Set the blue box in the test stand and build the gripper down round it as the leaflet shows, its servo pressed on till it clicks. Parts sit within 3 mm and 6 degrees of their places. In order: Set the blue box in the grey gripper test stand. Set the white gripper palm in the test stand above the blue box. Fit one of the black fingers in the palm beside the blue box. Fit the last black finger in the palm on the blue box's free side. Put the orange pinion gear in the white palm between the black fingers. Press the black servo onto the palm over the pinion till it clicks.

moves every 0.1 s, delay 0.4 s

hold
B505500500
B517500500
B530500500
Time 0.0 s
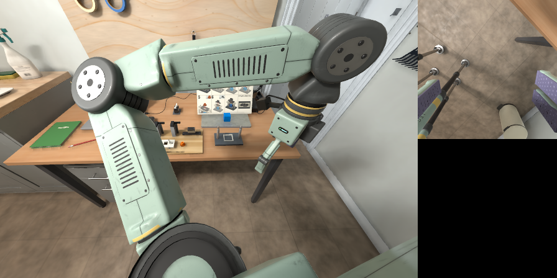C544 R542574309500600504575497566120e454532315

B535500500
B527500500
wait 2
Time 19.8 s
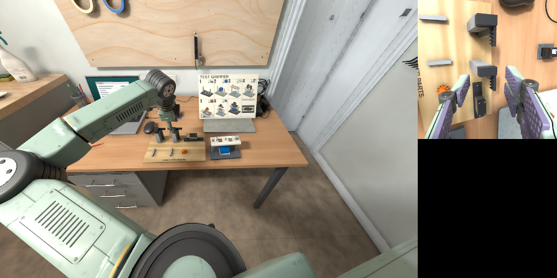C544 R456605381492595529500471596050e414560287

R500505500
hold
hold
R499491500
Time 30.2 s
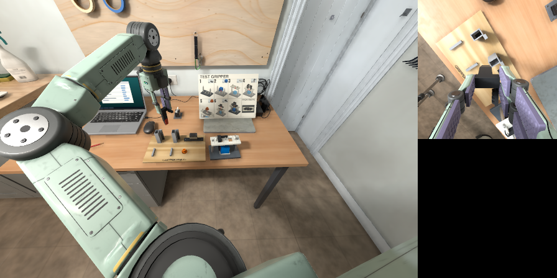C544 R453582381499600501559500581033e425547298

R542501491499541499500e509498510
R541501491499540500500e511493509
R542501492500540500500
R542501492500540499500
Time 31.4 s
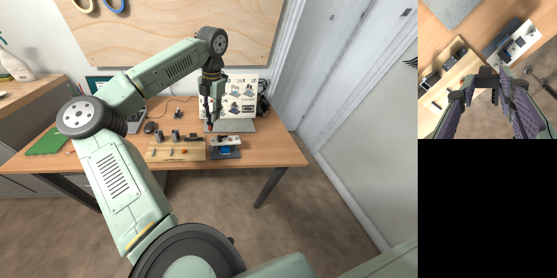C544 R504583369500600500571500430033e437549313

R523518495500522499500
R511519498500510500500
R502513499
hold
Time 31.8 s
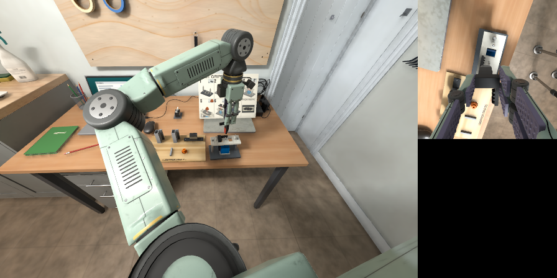C544 R521585366500600500523500403033e446549319

hold
hold
R500504501
R501508501
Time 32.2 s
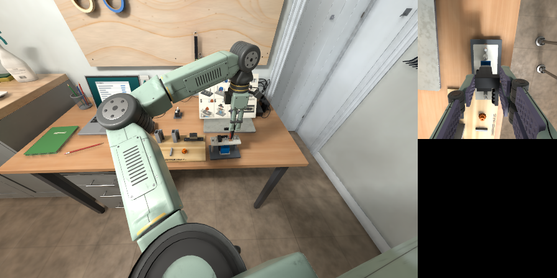C544 R525591365500600500509500400033e449553323

R502512500
R501514500501501500500
R500516500
R500516500500500500500
R500516500
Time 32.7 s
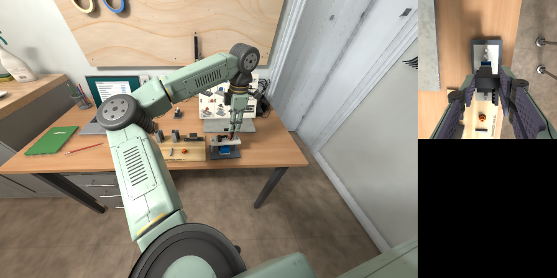C544 R526593365501600500509500400033e449554323

R500516500
R500516500
R500516500
R500514500
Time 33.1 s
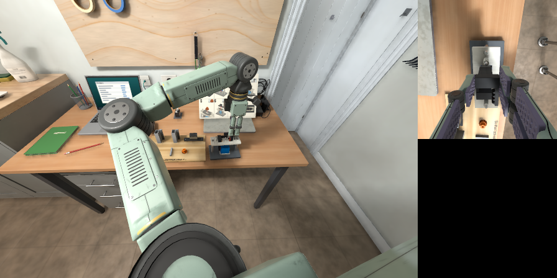C544 R526599365500600500508500400033e448557323

R500513500
R500511500
R500509500
R500505500
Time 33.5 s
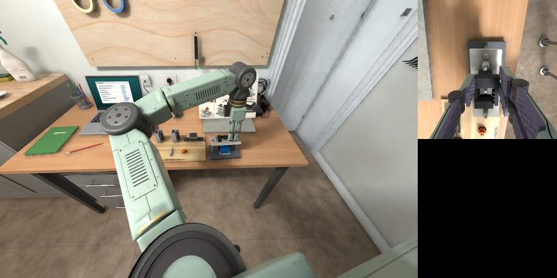C544 R526605365500600500509500400033e447560324

hold
hold
R500501500500500500512
R500500500
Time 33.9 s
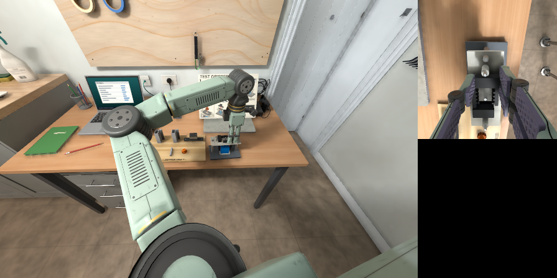C544 R526610365500600500508500400033e446562324

R500499500
R500496500
R500489500
R499481500500500500489
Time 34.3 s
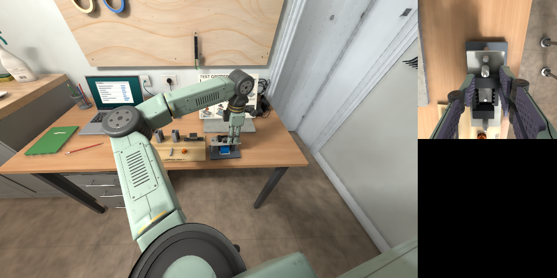C544 R526611365500600500509500400036e446562324

R492471499502500501500
R482468497505501501500
R464484494510502503505
R450507492514502504500e455505465
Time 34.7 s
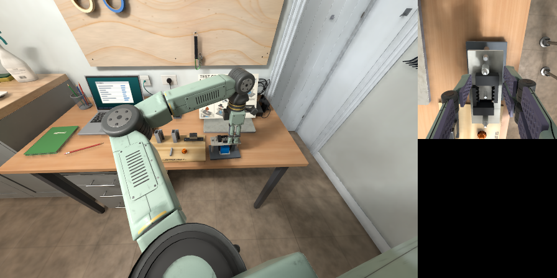C544 R526606365500600500509500400045e446560323

R441521491516502504500e448514456
R440523491517502504494e448517449
R441523490516502504500e453517444
R442523490516502505500e458521441
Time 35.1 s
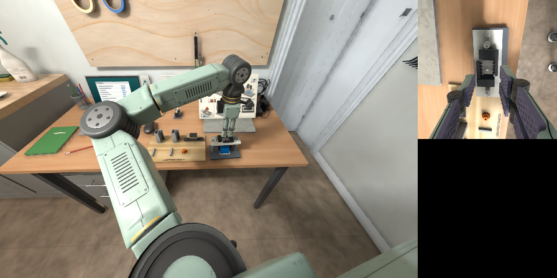C544 R516599364498599510507510401037e441556318

R445521491515502505500
R451519492514502504500
R462515493510501503500
R474510495507500502500
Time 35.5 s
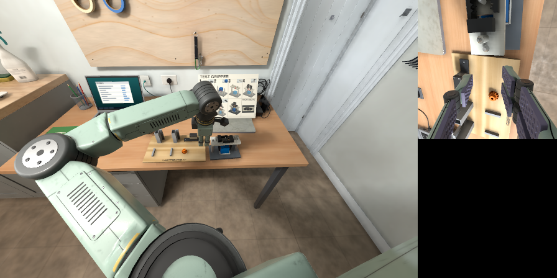C544 R491609360493594534503534406038e420562298

R488504498
R496502500501500501500
hold
hold
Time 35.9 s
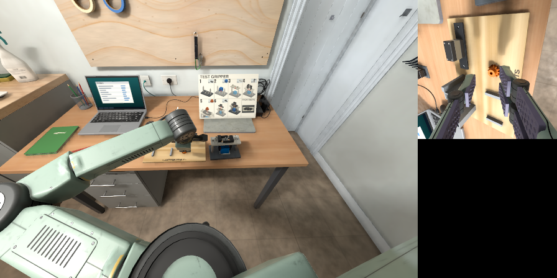C544 R473616357490586550499550414034e407571274

R500502502494500499500
R499505505488500497500
R498510511478499495500
R497513514471499494500
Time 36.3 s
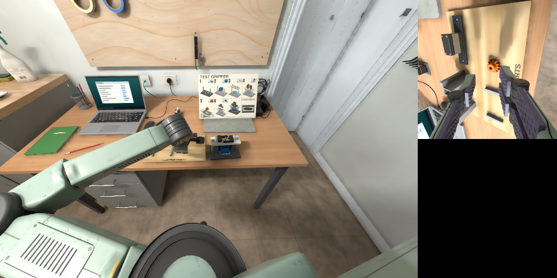C544 R471617357489585552498552415034e406573270

R498515515469499493500e518501546
R499516513471499493500
R499518507482500496500
R499517503493500499476
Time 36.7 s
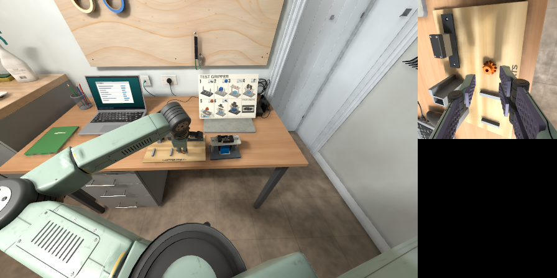C544 R470620360493594532501533405034e408571276

R499511500
R500505500
hold
hold
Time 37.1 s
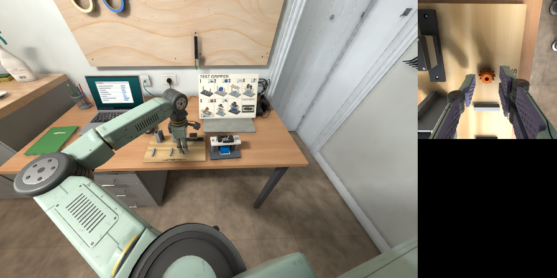C544 R470626364500600499502499400034e415572292

R500500500
hold
R500500500500500500494
R500500500500500500504
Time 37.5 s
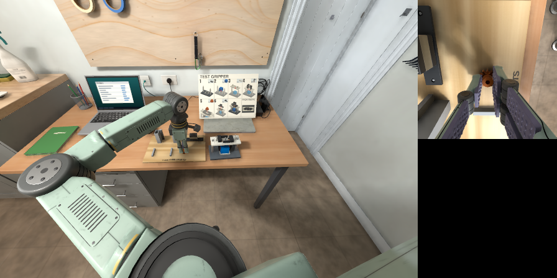C544 R470628364500600500502500400015e415574293

hold
hold
R500492500
R502482500
R509470500
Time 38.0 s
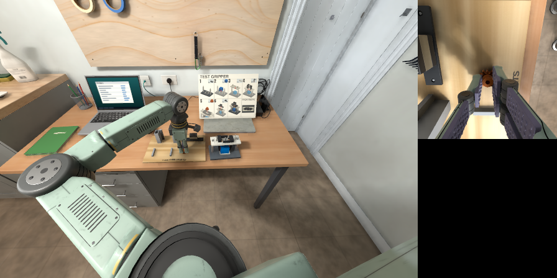C544 R470628364500600500502500400014e415574293

R519463501500499500500
R534462501
R546465501500498500500
R552467502500498500500
R552468502500498499500
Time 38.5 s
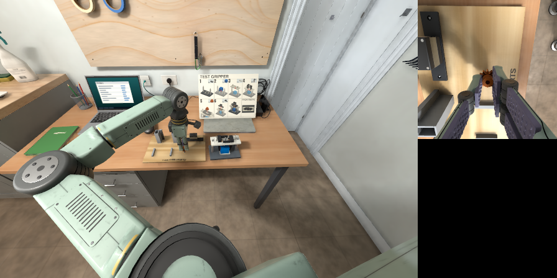C544 R471622364500600500502500400014e416570293

R553467502500498499500
R551469501500498500500
R552473502500498500500
R549480502500498500500
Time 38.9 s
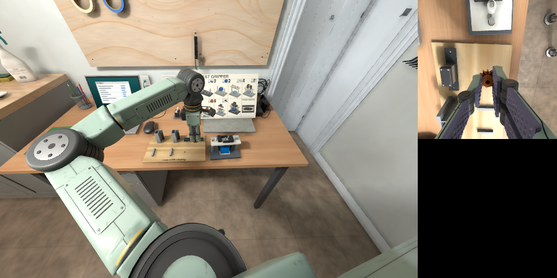C544 R488607365499600500505500400014e423561303

R536501501
R519521501500499499500
R507529500
R502524500
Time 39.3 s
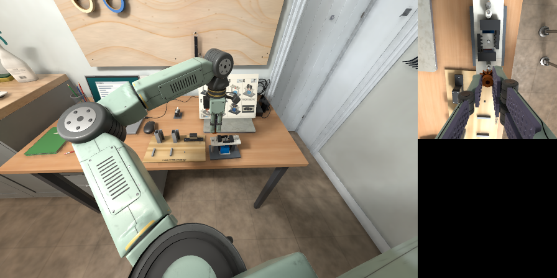C544 R509594365499600500508500400014e437552314

R500513500
hold
hold
hold
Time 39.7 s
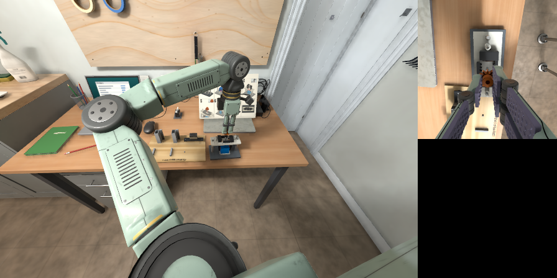C544 R520599365500600499509499400014e444553319

R499501500
R499503500500500501500
R499505500
R500506500
R500506500
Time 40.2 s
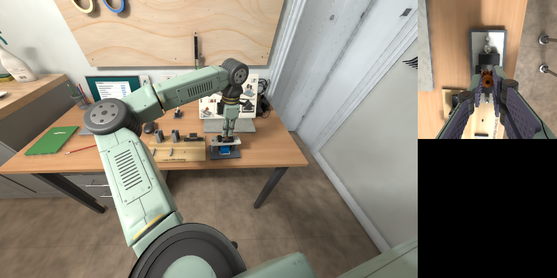C544 R519602365500600500509500400014e443554319

R500506500
R500505500
R500505500
R500505500
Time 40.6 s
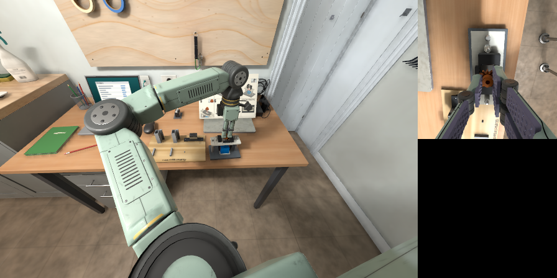C544 R519604365499600500509500400014e443555319

R500506500
R500505500
hold
hold
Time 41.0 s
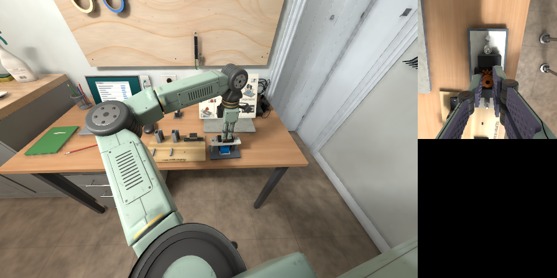C544 R519606365499600500509500400014e442556320

R500500500500500500512
hold
R500499500
R500496500
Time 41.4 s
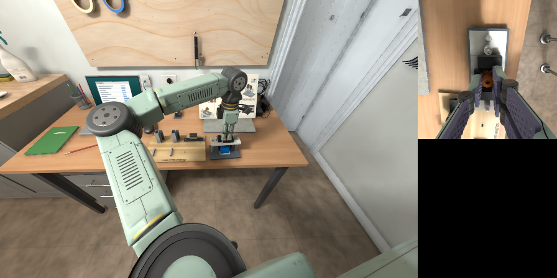C544 R519608365499600500509500400014e442557320

R500489500
R499480500501499500531
R494471503503494500500
R487468506506486499500
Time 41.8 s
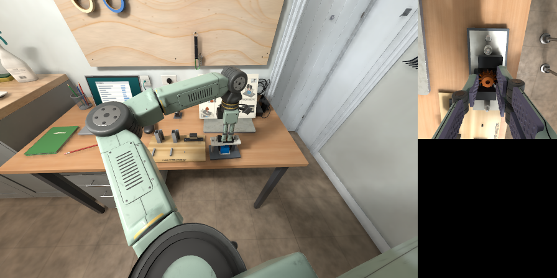C544 R519608365499600500509500400027e442557320

R477481510509476498500
R470499513513468497481e475496477
R466511515515464495500e471503474
R466513515515464493500e471506473
